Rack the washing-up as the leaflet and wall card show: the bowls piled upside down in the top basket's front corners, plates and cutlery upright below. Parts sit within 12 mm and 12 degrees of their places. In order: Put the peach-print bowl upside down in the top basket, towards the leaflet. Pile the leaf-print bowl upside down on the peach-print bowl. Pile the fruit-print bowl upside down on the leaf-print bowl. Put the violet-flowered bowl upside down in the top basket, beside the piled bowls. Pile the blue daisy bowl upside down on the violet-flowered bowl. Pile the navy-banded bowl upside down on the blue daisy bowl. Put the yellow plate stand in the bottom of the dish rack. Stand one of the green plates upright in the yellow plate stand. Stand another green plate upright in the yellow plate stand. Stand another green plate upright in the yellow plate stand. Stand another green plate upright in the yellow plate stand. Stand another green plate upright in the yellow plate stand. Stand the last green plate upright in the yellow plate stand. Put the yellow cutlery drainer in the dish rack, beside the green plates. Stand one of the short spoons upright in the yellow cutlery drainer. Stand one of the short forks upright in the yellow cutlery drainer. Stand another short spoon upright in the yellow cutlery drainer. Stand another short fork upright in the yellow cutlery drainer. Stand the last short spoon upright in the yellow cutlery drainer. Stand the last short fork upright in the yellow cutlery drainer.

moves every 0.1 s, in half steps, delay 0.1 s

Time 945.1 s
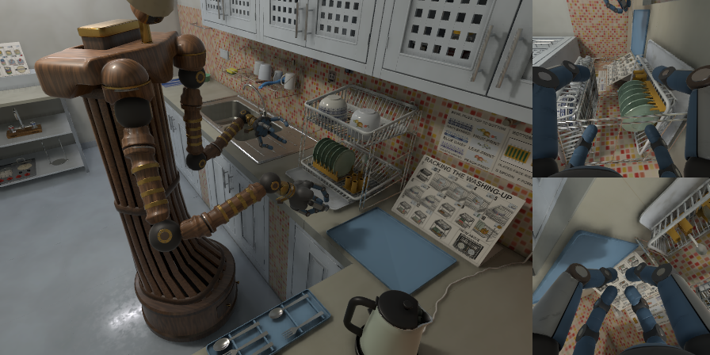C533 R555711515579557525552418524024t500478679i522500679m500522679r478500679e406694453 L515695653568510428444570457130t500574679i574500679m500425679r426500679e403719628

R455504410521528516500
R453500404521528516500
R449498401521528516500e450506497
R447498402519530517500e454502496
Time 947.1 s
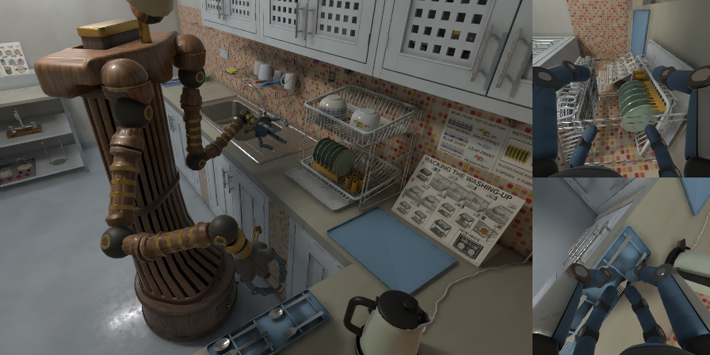C533 R503714416549587506542482411024t500478679i522500679m500522679r478500679e376689443 L515695652568510428444570457130t500574679i574500679m500425679r426500679e403719628

R469510450517528513500e506484483
R470510453517528513500
R471510455517530513500
R472512457517530513500
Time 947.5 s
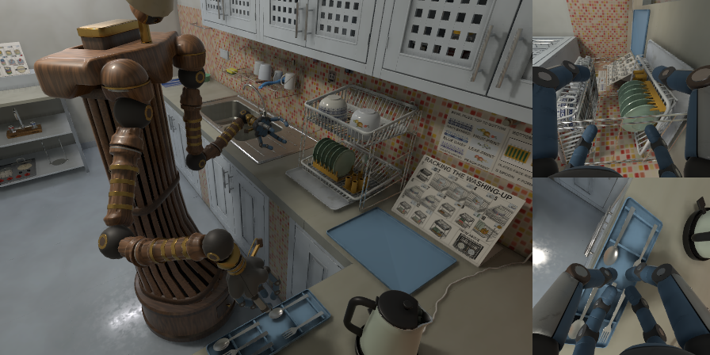C533 R496716404542590509522499403024t500478679i522500679m500522679r478500679e378686440 L515695652568510428444570457130t500574679i574500679m500425679r426500679e403719628

R472514457517530513500
R470514460516530514500
R470516460516530514500e507482485
R471518462516530514500e506482483
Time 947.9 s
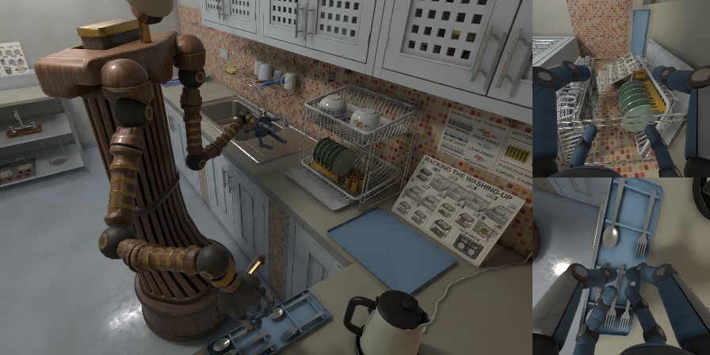C533 R490720395535593512498514401024t500478679i522500679m500522679r478500679e380683437 L515695652568510428444570457130t500574679i574500679m500425679r426500679e403719628

R476524468514526510500
R479530478511518507500
R484540486506512506500
R492546496501508504500
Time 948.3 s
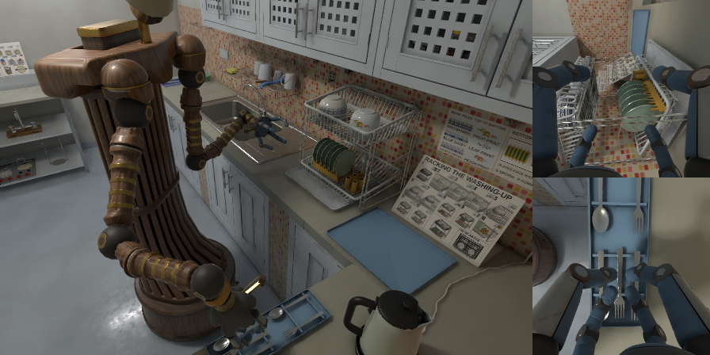C533 R485727388531594517480524405024t500478679i522500679m500522679r478500679e381683436 L515695652568510428444570457130t500574679i574500679m500425679r426500679e403719628

R496530501
R496508501500500500500
hold
R499496503
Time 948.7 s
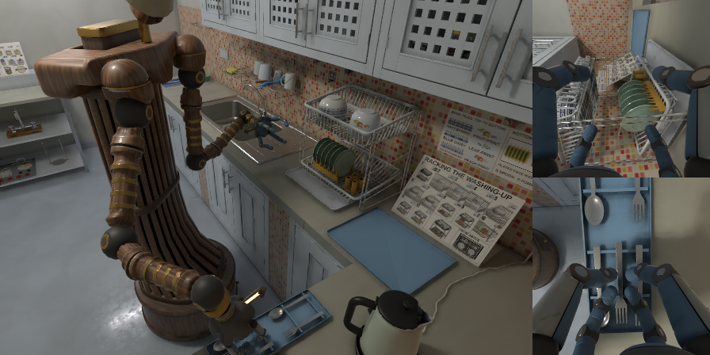C533 R484733387530594517478525406024t500478679i522500679m500522679r478500679e381684437 L515695652568510428444570457130t500574679i574500679m500425679r426500679e403719628

hold
hold
R499498504
R501496504
R501496504
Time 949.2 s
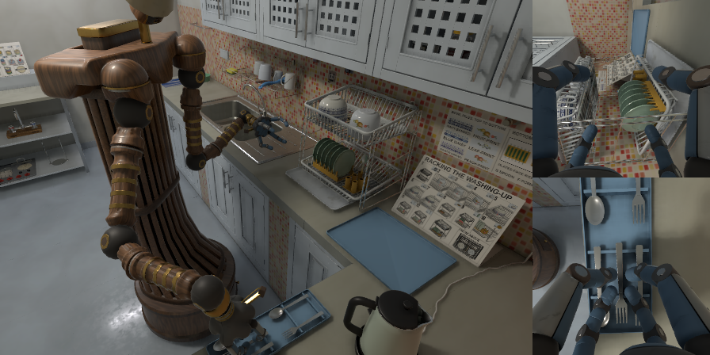C533 R484733388530594517478524406024t500478679i522500679m500522679r478500679e381684438 L515695652568510428444570457130t500574679i574500679m500425679r426500679e403719628

hold
hold
R503510508500496500500
R505524513498494501500
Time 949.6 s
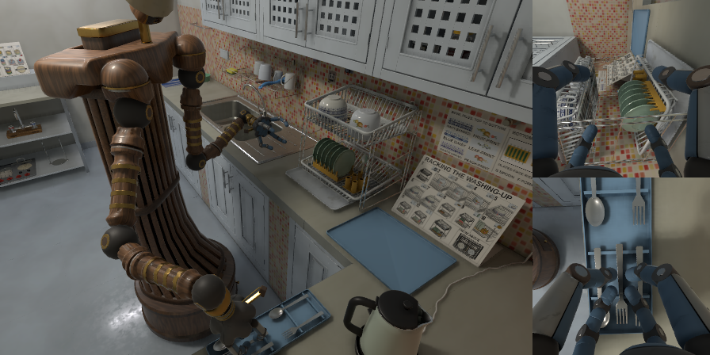C533 R485733388530594517478524405024t500478679i522500679m500522679r478500679e382684438 L515695652568510428444570457130t500574679i574500679m500425679r426500679e403719628

R503530509498496501500e503502503
R503526501
R500520500
R497514503
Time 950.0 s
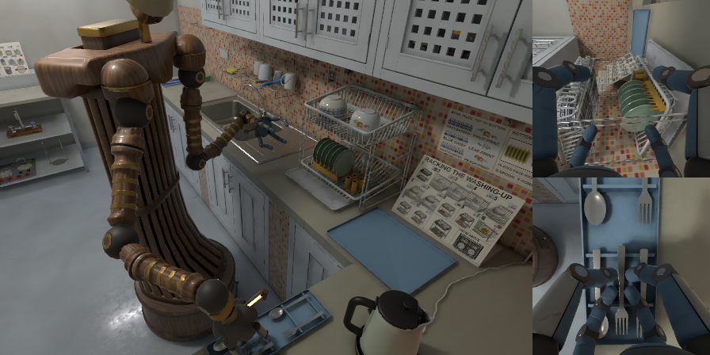C533 R486740389529594518480524405024t500478679i522500679m500522679r478500679e382685439 L515695652568510428444570457130t500574679i574500679m500425679r426500679e403719628

R497506503
hold
hold
Rt500503499i498500500m500498500r502500500
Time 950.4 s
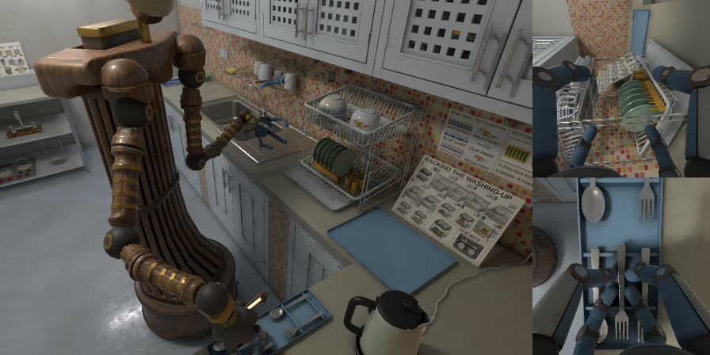C533 R485741389529594517480524405024t500478679i522500679m500522678r478500678e382686439 L515695652568510428444570457130t500574679i574500679m500425679r426500679e403719628

Rt500506499i496500500m500496500r504500500
Rt500505500
Rt500504500i495500500m500496500r504500500
Rt500504500i495500500m500501500r504500500
Rt500499500i495500500m500501500r499500500
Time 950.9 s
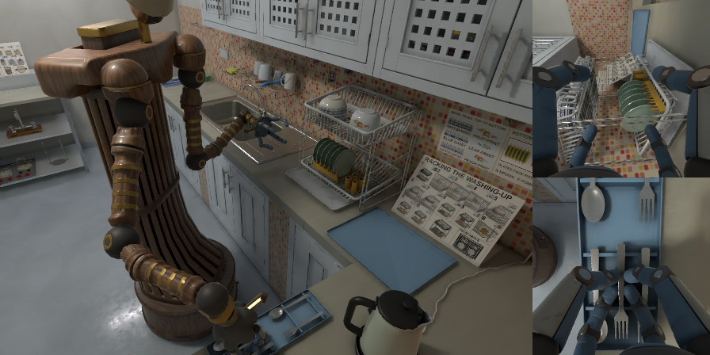C533 R485741389529594517480524405015t500484679i518500679m500518679r482499679e382686439 L515695652568510428444570457130t500574679i574500679m500425679r426500679e403719628

Rt500501500i499500500m500499500r501501500
Rt500503498i496500497m500493497r505501497
R501498504m500494497
Rm500495498
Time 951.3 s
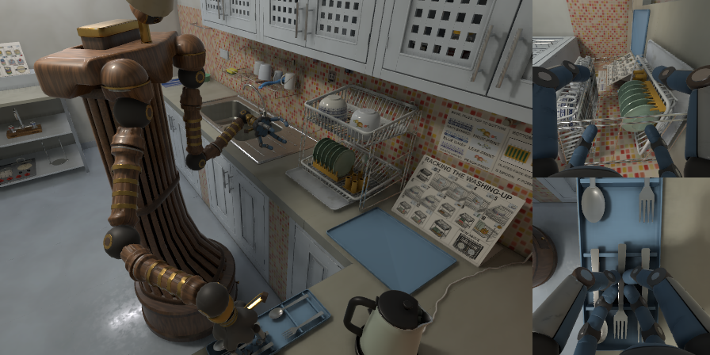C533 R486741389529594517480524405012t500485678i515501678m501517678r483499678e382686439 L515695652568510428444570457130t500574679i574500679m500425679r426500679e403719628

R499496503t500502499
Ri498499499m498497499
Rm498496498
hold
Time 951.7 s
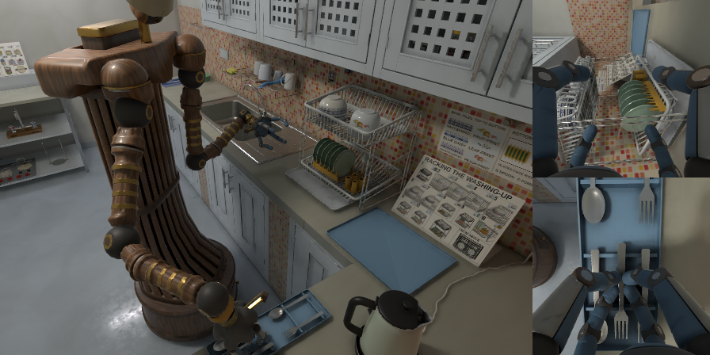C533 R486741389529594517480524405012t500486678i515501678m501517678r483499678e382686439 L515695652568510428444570457130t500574679i574500679m500425679r426500679e403719628

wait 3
R498492501
R498486501
R500474500
R500464500i499499500
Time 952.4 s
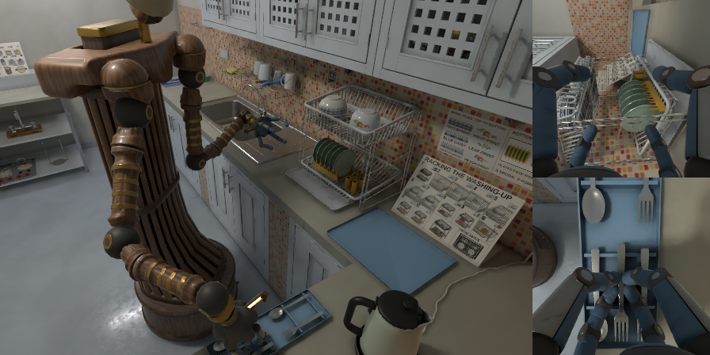C533 R485739389529594517480524405011t500486678i514500677m501517678r483499678e382685439 L515695652568510428444570457130t500574679i574500679m500425679r426500679e403719628

R501456502m497496498r505502498
R501456504
R501470504
hold
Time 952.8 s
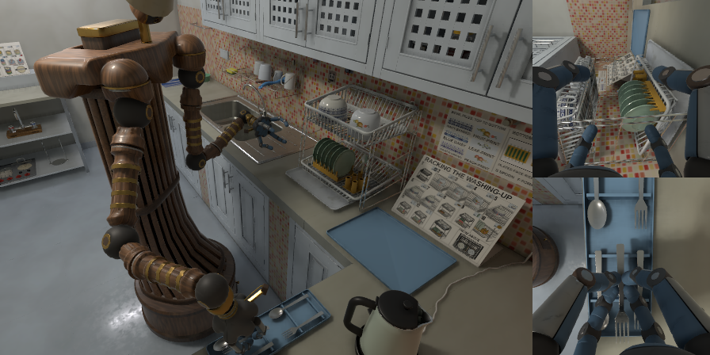C533 R486731389529594517480523405010t500487678i514500678m501517678r483499678e383683437 L515695652568510428444570457130t500574679i574500679m500425679r426500679e403719628

Rm497495498
Rr505502497
R499492504e498494494
R500464523499496498500r506502497e492496495
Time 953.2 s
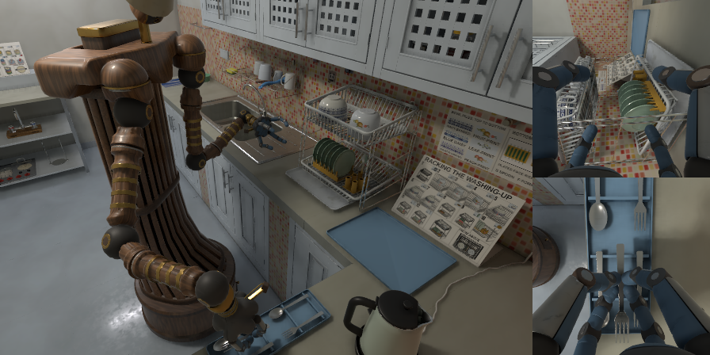C533 R486730389529594517480524405010t500487678i514500678m501516678r484499678e382683436 L515695652568510428444570457130t500574679i574500679m500425679r426500679e403719628

R503438544494490496500i499499499m497495497e487502500
R509442560488482491500r506503497e485512512
R516460573485476488500m496495497e486520520
R520472580485472488500t500502499i497500498m499496498r505502498e489524523
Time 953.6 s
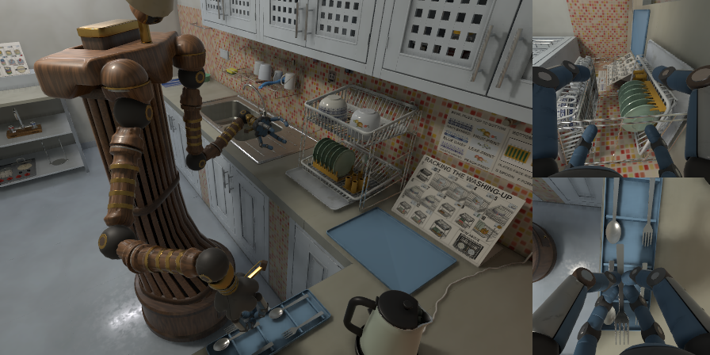C533 R489719401533593513494516402009t500487677i514499677m501516678r484498678e379685439 L514695652568510428444570457130t500574679i574500679m500425679r426500679e403719628

R522476579483470487500e492524524
R522478579483470487500e492522524
R520476578484470486500e491520522
R519476580484470486500e494520524
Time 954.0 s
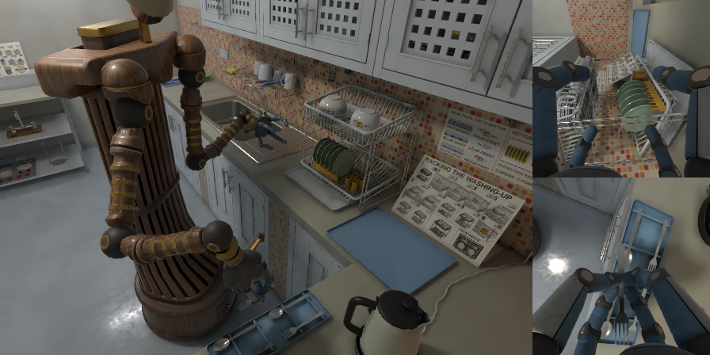C533 R494714418540591509518502402008t500488677i513500676m502516678r484498678e376691445 L515695652568510428444570457130t500574679i574500679m500425679r426500679e403719628

R520478580482470485500e494520524
R521480582482470485500e495518521
R520478580483470487500e500514517
R522476579483470487500e501512515
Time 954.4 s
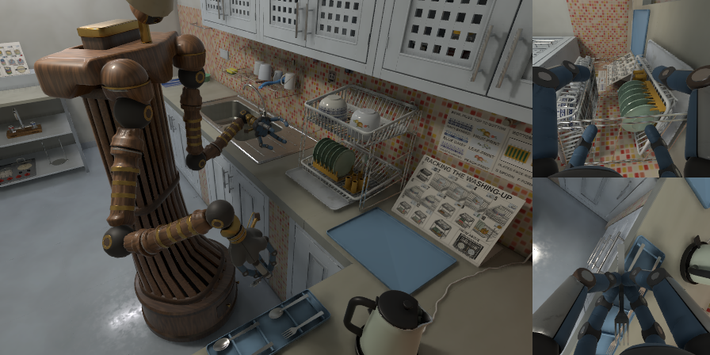C533 R499710436547588506539485409008t500488677i513500676m502516678r484498678e375695450 L515695652568510428444570457130t500574679i574500679m500425679r426500679e403719628

R523476575483472487500e502510512
R522480577484472486500e502510512
R522484579484470485500e502510512
R524482578482470485500e505506509
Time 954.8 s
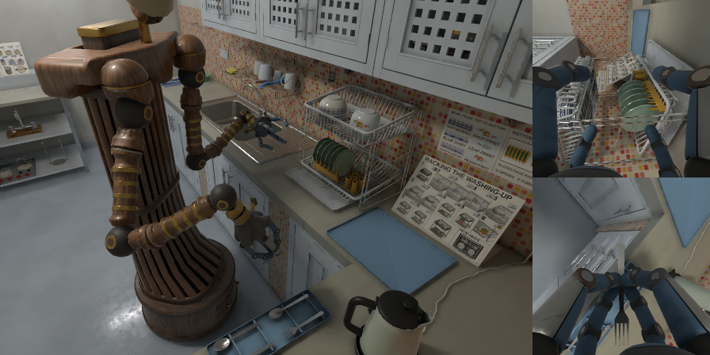C533 R505705453555583505556468423008t500488677i513500676m502516678r484498678e375697452 L515695652568510428444570457130t500574679i574500679m500425679r426500679e403719628

R526476578482470485500e511502502
R526478578482470485500e513500500
R527482580482470485500e515500499
R529484579482472485500e519500499
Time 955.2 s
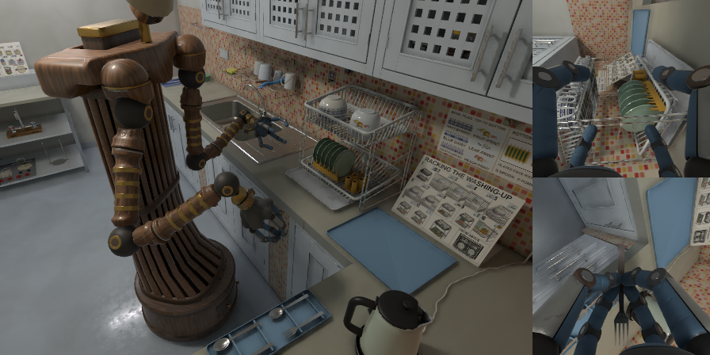C533 R512701470562578507567452444008t500488677i513500676m502516678r484498678e378697452 L515695652568510428444570457130t500574679i574500679m500425679r426500679e403719628

R528486577482472485500
R531488578482470485500
R529490573484472485500
R516494545490484491500
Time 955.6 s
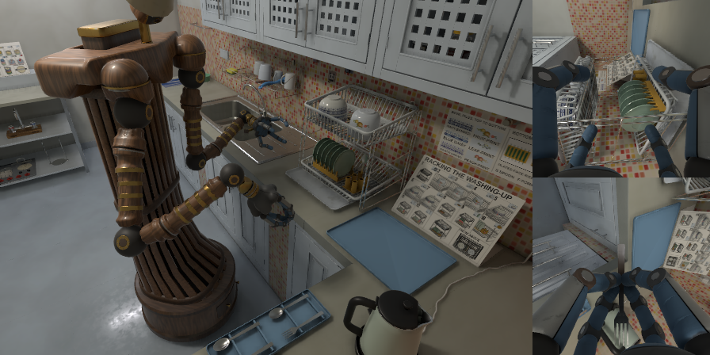C533 R519698487568572511571438467008t500488677i513500676m502516678r484498678e383697452 L515695653568510428444570457130t500574679i574500679m500425679r426500679e403719628

R504498516
hold
hold
hold
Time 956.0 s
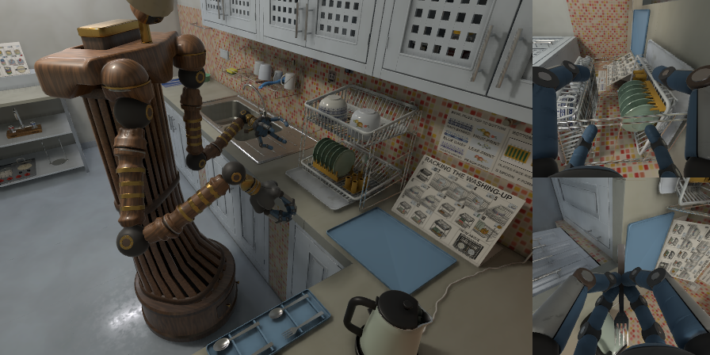C533 R519698489569571511571437469008t500488677i513500676m502516678r484498678e384697452 L515695652568510428444570457130t500574679i574500679m500425679r426500679e403719628

R498498501
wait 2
R497500499
hold
R498498501
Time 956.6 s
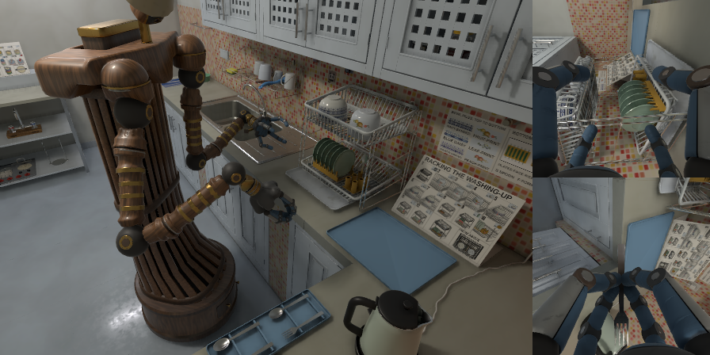C533 R519698488569571511571437468008t500488677i513500676m502516678r484498678e384697452 L515695653568510428444570457130t500574679i574500679m500425679r426500679e403719628

hold
R508496521494492496500
R522496554488480490500e523492492
R532496576483474487500e536488489
R538494580480472486500
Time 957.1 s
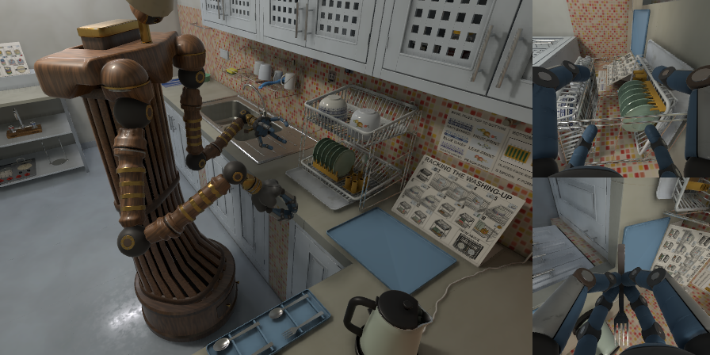C533 R523698496571569514570432480008t500488677i513500676m502516678r484498678e389696451 L515695652568510428444570457130t500574679i574500679m500425679r426500679e403719628

R539494577481470483500
R537492574481470483500
R539492571479472484500
R545492571479472484500e562478488
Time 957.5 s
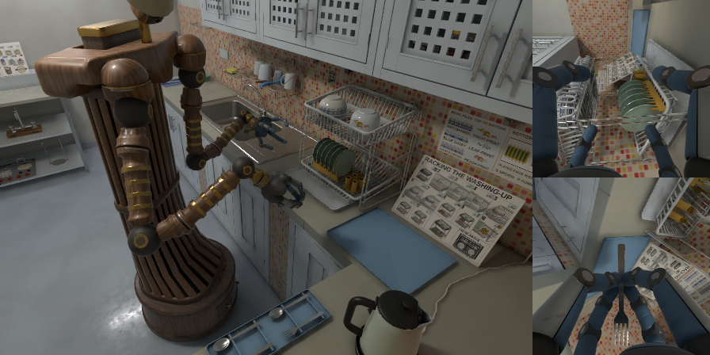C533 R532697513575564520564423506008t500488677i513500676m502516678r485498678e400693449 L515695653568510428444570457130t500574679i574500679m500425679r426500679e403719627

R549494571481472483500e566472489
R553500570482472485500e566474495
R554502568480470486500e570472498
R557502562479470484500e571466497
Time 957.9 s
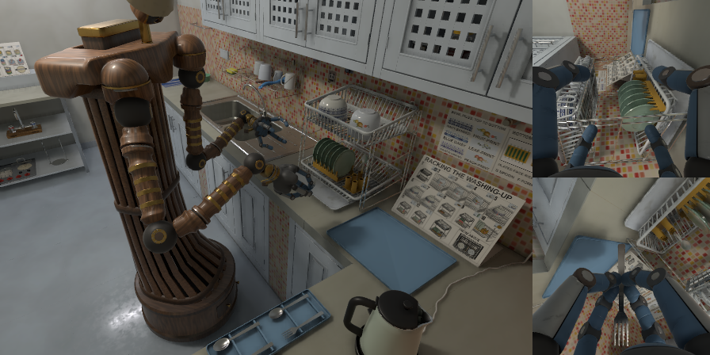C533 R544697529576559527551420531008t500488677i513500676m502516678r485498678e416686448 L515695653568510428444570457130t500574679i574500679m500425679r426500679e403719627

R559500562481472483500e572462499
R559500564481472483500e576460504
R559500564479472484500e578456510
R562500558479472484500e579450512
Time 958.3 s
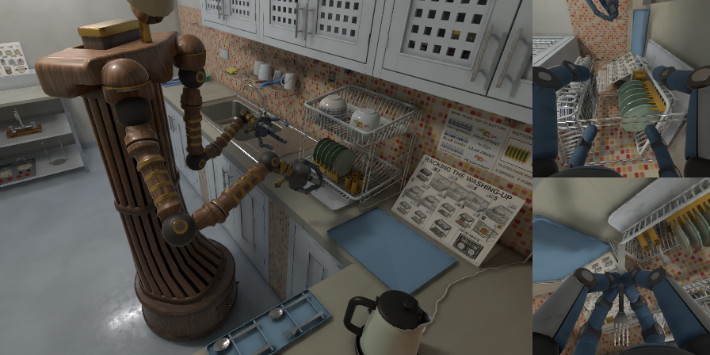C533 R558697543576555534533422553008t500488677i513500676m502516678r485498678e433677449 L515695653568510428444570457130t500574679i574500679m500425679r426500679e403719627

R562502558479472484500e578448514
R559506562479472484500e578448521
R559506562480474486500e578446527
R559502557482474485500e577442531
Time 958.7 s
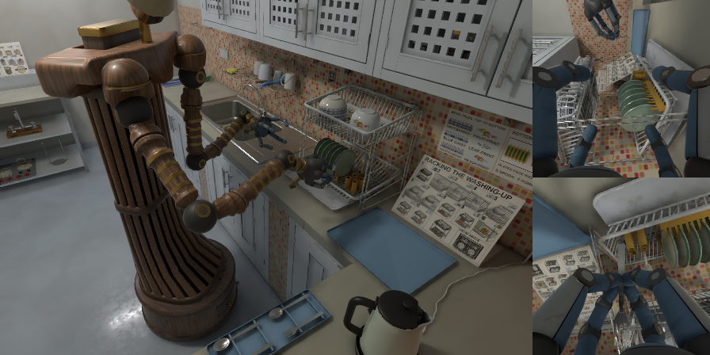C533 R572699557574553541511430570008t500488677i513500676m502516678r485498678e451665453 L515695653568510428444570457130t500574679i574500679m500425679r426500679e403719627

R565502557484478486500
R573506561488484491500
R578510563494490494500
R581512558497496497500
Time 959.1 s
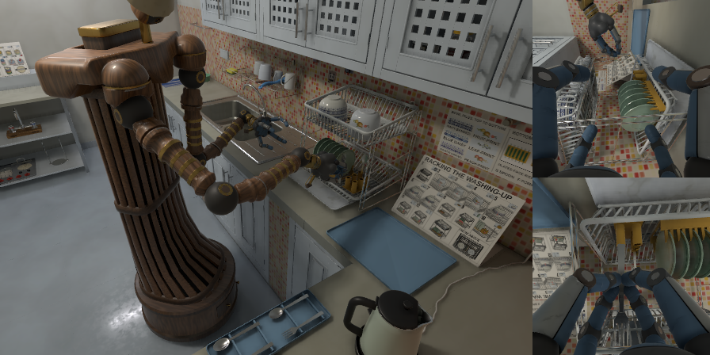C533 R588700571571552547495437578008t500488677i513500676m502516678r485498678e467655466 L515695653568510428444570457130t500574679i574500679m500425679r426500679e403719627

R573512548
R558506536
R536502523
R513498508
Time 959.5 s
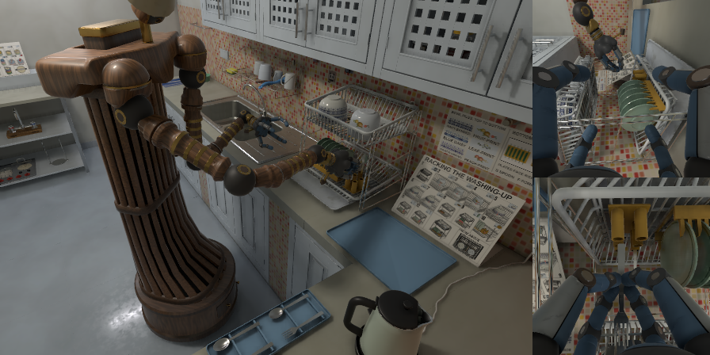C533 R603703582571553547494438578008t500488677i513500676m502516678r485498678e477650480 L515695653568510428444570457130t500574679i574500679m500425679r426500679e403719627

hold
hold
hold
hold
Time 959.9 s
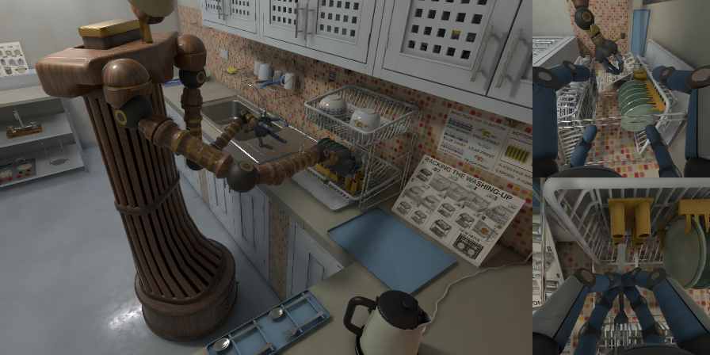C533 R604703582571552547494438578008t500488677i513500676m502516678r485498678e477650480 L515695653568510428444570457130t500574679i574500679m500425679r426500679e403719627

hold
R497498497
hold
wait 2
R519500510e518480525
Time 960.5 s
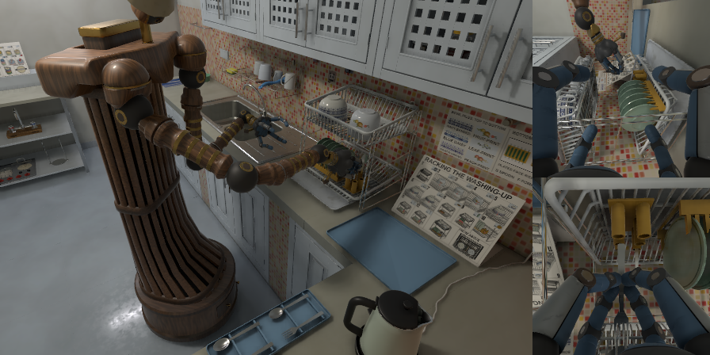C533 R604703582571552547494438578008t500488677i513500676m502516678r485498678e477651480 L515695653568510428444570457130t500574679i574500679m500425679r426500679e403719627

R542502521
R548500527497500499500
R543500529
R541498530497500499500
